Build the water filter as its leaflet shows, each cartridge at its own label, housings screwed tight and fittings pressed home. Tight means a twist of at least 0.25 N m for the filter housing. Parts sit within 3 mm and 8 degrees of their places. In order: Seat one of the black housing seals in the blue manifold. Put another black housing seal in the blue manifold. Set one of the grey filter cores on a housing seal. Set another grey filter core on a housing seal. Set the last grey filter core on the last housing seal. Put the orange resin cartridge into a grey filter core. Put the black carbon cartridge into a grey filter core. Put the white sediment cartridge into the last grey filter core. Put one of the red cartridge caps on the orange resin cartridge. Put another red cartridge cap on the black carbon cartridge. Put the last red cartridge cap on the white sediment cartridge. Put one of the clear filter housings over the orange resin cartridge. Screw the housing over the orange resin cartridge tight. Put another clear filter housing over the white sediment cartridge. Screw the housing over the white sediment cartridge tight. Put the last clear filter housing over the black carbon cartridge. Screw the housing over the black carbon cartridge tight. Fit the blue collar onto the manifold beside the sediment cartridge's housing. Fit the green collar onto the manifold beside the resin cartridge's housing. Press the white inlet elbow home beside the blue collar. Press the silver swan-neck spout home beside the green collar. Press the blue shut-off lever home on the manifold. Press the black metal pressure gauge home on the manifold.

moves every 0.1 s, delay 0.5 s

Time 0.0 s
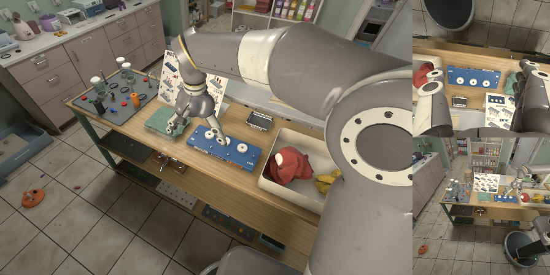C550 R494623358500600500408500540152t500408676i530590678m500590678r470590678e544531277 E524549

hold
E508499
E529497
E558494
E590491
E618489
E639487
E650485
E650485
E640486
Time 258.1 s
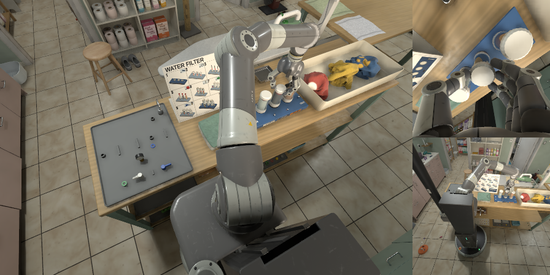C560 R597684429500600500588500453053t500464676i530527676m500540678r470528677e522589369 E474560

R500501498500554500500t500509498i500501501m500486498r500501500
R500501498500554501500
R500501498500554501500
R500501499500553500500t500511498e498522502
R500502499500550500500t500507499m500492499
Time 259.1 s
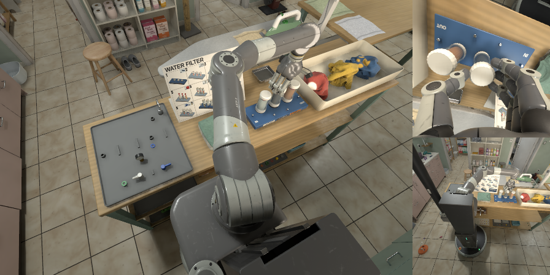C560 R598684429500600500417500444053t500463676i530528677m500539679r470529677e517611373 E474560

Rt500494500i500510501m500504500r500510501
Rt500497500i500509501m500500499
R500493500r500505500
R500483500i500503500r500503500
R500482500500491500500m500499500
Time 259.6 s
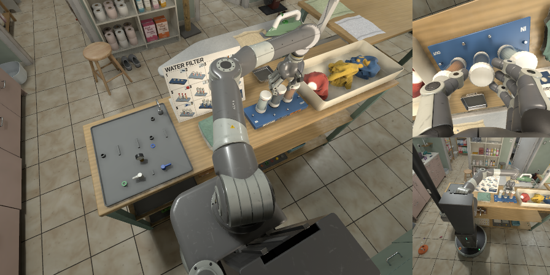C560 R598685429500600500401500486058t500460676i530531677m500541679r470531677e516616373 E474560

R500490500500476500500e500489499
R500497500500463500500
R499499501500453500500
R499499501500449499500
R499499500500448499500e501482498
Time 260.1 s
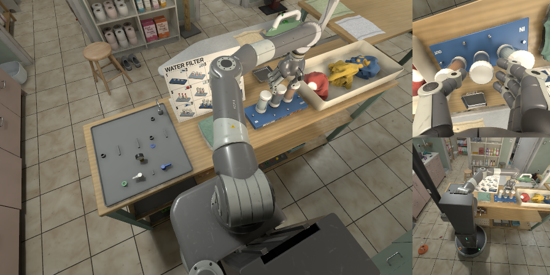C560 R598681429500600500401500486064t500456676i530541678m500543678r470541678e517613373 E474560

R499500500500448500500
R499500500500447500500
R499499500500446500500
R499499500500446500500e505482496
R499499500500445500500
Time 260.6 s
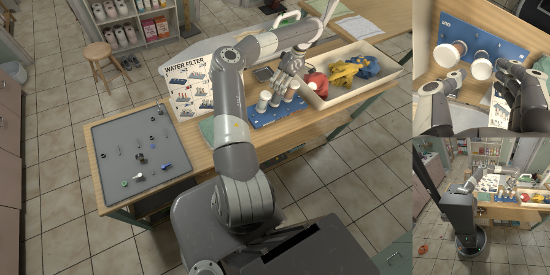C560 R598678429500600500435500424063t500456676i530542678m500542678r470542678e517604372 E474560

R499500499500445500500
R499499499500446500500
R500499499500446499500e508482494
R500499499500445500500
R500500499500446500500
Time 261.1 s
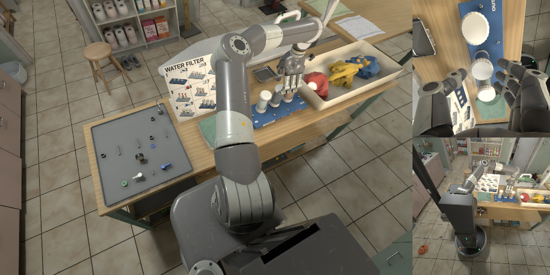C560 R597678429500600500533500405063t500456676i530542678m500542678r470542678e520594370 E474560

R501499499500446500500e511485493
R500500499500446500500
R500500499500446500500
R500499499500446500500
R501499499500445500500
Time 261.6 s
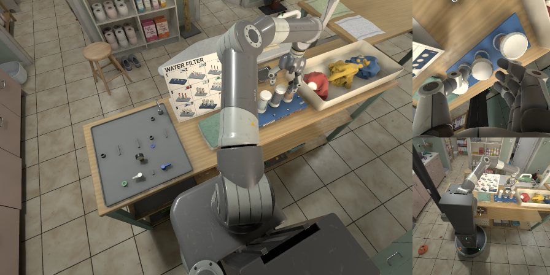C560 R597678429500600500598500483063t500456676i530542678m500542678r470542678e525583367 E474560

R501500499500445500500e514490493
R501500499500446500500
R501500500500446500500
R501499500500446500500
R501499500500446500500
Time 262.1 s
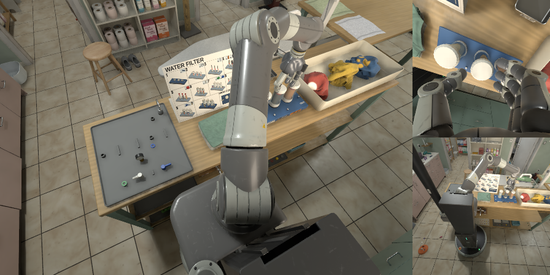C560 R597678429500600500564500577063t500456676i530542678m500542678r470542678e532574363 E474560

R500500501500445500500
R500500501500445500500e513496494
R500500501500446500500
R501500501500446500500
R501500501500446500500
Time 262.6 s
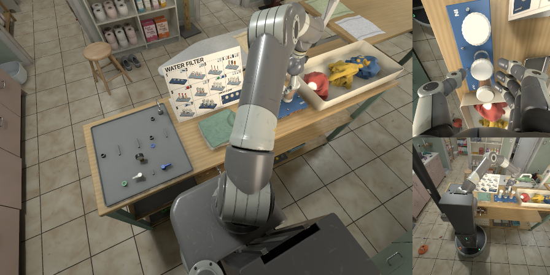C560 R598678428500600500465500594063t500456676i530542678m500542678r470542678e541568358 E474560

R500500500500447500500
R499502500500456500500
R499505500500469500500e514501494
R500510501500484500500e515504495
R501513500500495500500t500505500i500496500m500496500r500496500e513505498
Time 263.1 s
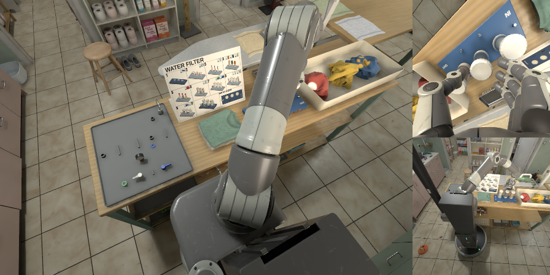C560 R598678429499600500403500525063t500456676i530542678m500542678r470542678e550566354 E474560

R500510500t500507500i500494500m500494500r500494500e507503499
Rt500505499i500498500m500498500r500498500
Rt500508498i500497499m500497499r500497499
Rt500512497i500495499m500494499r500496499
Rm500493499r500495499
